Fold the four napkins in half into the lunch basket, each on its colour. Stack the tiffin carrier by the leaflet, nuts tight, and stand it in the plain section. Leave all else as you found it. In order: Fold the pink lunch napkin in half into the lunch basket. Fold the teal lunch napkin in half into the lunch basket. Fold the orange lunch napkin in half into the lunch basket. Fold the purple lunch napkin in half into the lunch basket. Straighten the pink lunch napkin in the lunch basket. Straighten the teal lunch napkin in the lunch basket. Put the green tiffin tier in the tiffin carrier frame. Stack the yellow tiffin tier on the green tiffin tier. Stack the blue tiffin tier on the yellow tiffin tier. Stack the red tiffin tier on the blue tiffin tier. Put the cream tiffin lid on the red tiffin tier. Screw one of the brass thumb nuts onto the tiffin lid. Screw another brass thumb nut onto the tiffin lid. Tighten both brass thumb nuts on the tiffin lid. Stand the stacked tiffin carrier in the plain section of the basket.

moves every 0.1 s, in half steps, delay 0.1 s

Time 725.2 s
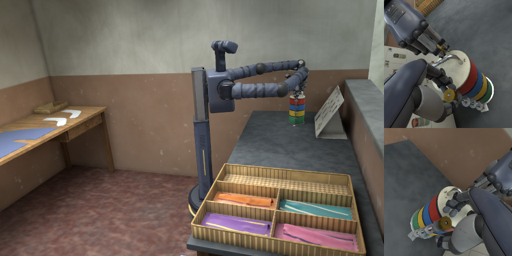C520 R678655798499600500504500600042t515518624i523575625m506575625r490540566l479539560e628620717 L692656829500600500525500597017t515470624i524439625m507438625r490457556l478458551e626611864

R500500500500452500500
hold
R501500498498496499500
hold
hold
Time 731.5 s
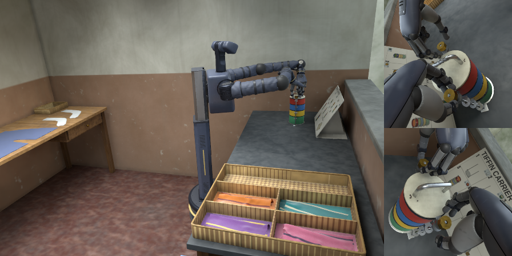C520 R678655797499600499592501540042t515518624i524575626m507575625r490540566l479539560e626608713 L692656829500600500525500597017t515470624i524439625m507437625r490457556l478458551e626612864

R503498500502426501500
R502498501503426500500
R500500500503426500500
R500500500500426500500
R500500500500424500500
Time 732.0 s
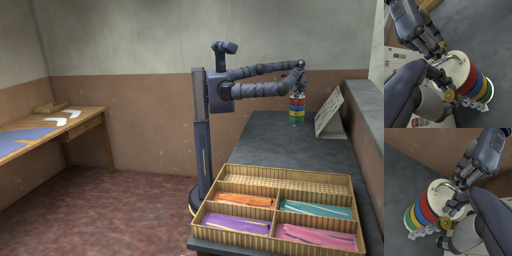C520 R678655797499600500546501589042t515518624i524575626m507575625r490540566l479539560e626616709 L692656829500600500525500597017t515470624i524439625m507437625r490457556l478458551e626612864

R500500500500424500500
R500502500500424500500e507506558
R500500500500424500500e507492573
R500498500501436498500
R499500502500464500500
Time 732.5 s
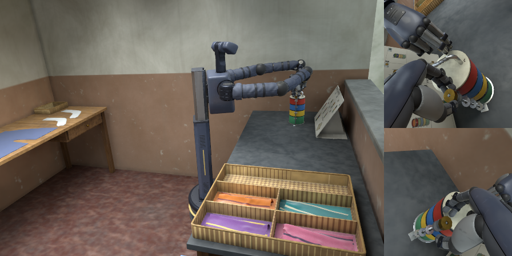C520 R678655797499600500478500598042t515518624i524575626m507575625r490540566l479539560e628620723 L692656829500600500525500597017t515470624i524439625m507437625r490457556l478458551e626612864

hold
hold
hold
hold
Rt500505500i500494500m500495500 Lt501483495i499508497m498513494
hold
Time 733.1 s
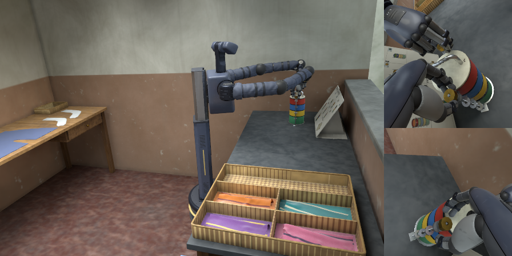C520 R678655798499600499469500595042t515518624i524575626m507575625r490540566l479539560e628619729 L692656829500600500525500597017t515470624i524439625m507437625r490457556l478458551e626612864

Rt500505500i500494500m500495500
Rt500504500i500493500m500495500 Lm500511495
Rt500504500i500494500m500495500
Rt500504500i500493500m500495500
Rt500504500i500493500m500495500
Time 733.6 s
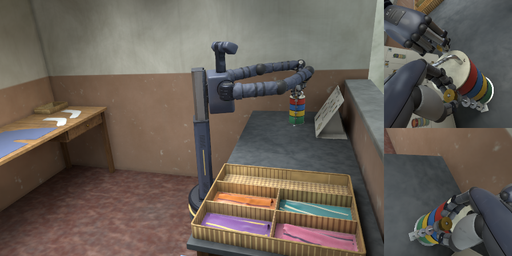C520 R678655798499600499469500595025t515526624i524564626m507567625r490540566l479539560e628619729 L692656829500600500525500597017t515470624i524440625m505438625r490457556l478458551e626612864

Rt500504500i500493500m500495500
Rt500505500i499499499m500499500
R501500498t500502499i499496498m500498499
Rt500507498i498494498m499496498r500500499l500500499
Rt501512496i498490497m499493497r500500497l501500497
R500500500500510500500t501514496i498489497m499492497
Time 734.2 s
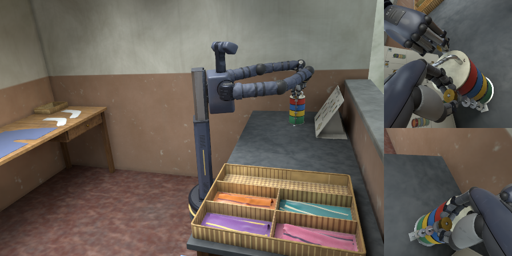C520 R678655798499600499469500595018t515529624i524561626m506564625r490540565l478539559e628619729 L692656829500600500525500597017t515470624i525440625m505438625r490457556l478458551e626612864

R501500498500536500500r500500497
R501500498501558498500r500500497l501500498
R501500498501568498500i498491497l500500498
R501500498500568500500r500500497l500500498
R504500498500568500500r500501497l500500498e492478451
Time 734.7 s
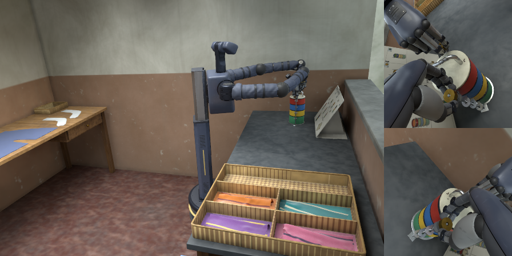C520 R678655798499600500510501599017t515530624i524560626m506563625r490540561l479539555e628620717 L692656829500600500525500597017t515470624i525440625m505438625r490457556l478458551e626612864

R504500498500570500500e492468461
R502500497500570500500r500501498l500501498
R501500498500568500500
R502500497498568499500
R502500497498568499500r500501499l500501499
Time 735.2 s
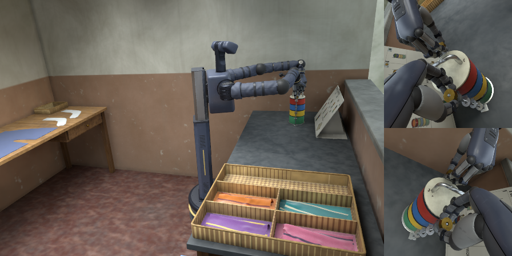C520 R678655798499600500567501574017t515530624i524560626m506563625r490541558l479540553e626613709 L692656829500600500525500597016t516470624i525439625m506438625r490457556l478458551e626612864

R500500497498568499500
R500500497498568499500e503470530
R500500497497568500500t501512497r500501499l500501499e503470540
R500500497499570502500e504478548
R498500496497570500500e503484552
